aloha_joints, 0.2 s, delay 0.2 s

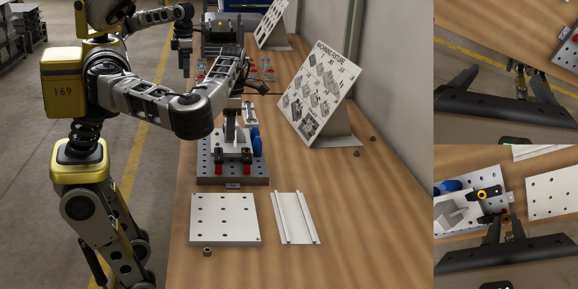R joints 88 59 -76 121 96 -101 74, 366 -224 155, 0 0 -100, -19 -98 0, 23. L joints 90 80 -71 126 101 -105 47, 322 321 182, 0 0 -100, 0 -100 0, 110. Torso joints 433. Base. Camera 58 -1453 690, 20 89 -41, 98 -21 2
[1.563, 1.397, -1.241, 2.199, 1.763, -1.832, 0.828, 1.00, 1.545, 1.024, -1.333, 2.120, 1.670, -1.765, 1.294, 0.21, 0.433, 0.000, 0.000, 0.000]

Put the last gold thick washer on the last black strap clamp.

[1.567, 1.395, -1.238, 2.199, 1.767, -1.836, 0.830, 1.00, 1.532, 0.882, -1.378, 2.185, 1.648, -1.717, 1.496, 0.00, 0.431, 0.000, 0.000, 0.000]
